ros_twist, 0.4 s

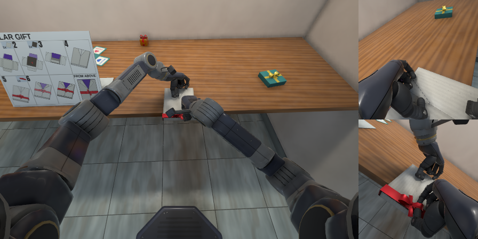R 524 -22 23, 14 15 -98, 98 14 16, 2, tips 18 34 106, 18 57 109, 6 45 63, -10 43 55, -22 42 51. L 657 -18 18, -24 -29 -93, -77 64 0, 30, tips 14 -16 108, 16 -78 108, 6 -44 74, -10 -41 66, -21 -39 60. Base. Head 0 54. Camera 107 -1 559, 59 0 -81, 0 -100 0

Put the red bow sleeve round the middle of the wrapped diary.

right_twist: {linear: {x: 0.069, y: 0.002, z: 0.005}, angular: {x: -0.01, y: 0.01, z: -0.01}}
right_gripper: {position: 0.000}
right_thumb: {thumb_x: 0.000, thumb_y: 0.000, thumb_z: 0.000}
right_index: {index_x: 0.000, index_y: 0.000, index_z: 0.000}
right_middle: {middle_x: 0.000, middle_y: 0.000, middle_z: 0.000}
right_ring: {ring_x: 0.000, ring_y: 0.000, ring_z: 0.000}
right_little: {little_x: 0.000, little_y: 0.000, little_z: 0.000}
left_twist: {linear: {x: 0.000, y: 0.000, z: 0.000}, angular: {x: 0.00, y: 0.00, z: 0.00}}
left_gripper: {position: 0.036}
left_thumb: {thumb_x: -0.002, thumb_y: 0.003, thumb_z: -0.002}
left_index: {index_x: 0.000, index_y: 0.000, index_z: 0.000}
left_middle: {middle_x: 0.000, middle_y: 0.000, middle_z: 0.000}
left_ring: {ring_x: 0.000, ring_y: 0.000, ring_z: 0.000}
left_little: {little_x: 0.000, little_y: 0.000, little_z: 0.000}
cmd_vel: {linear: {x: 0.000, y: 0.000}, angular: {z: 0.000}}
head: {pan: 0.00, tilt: 0.00}
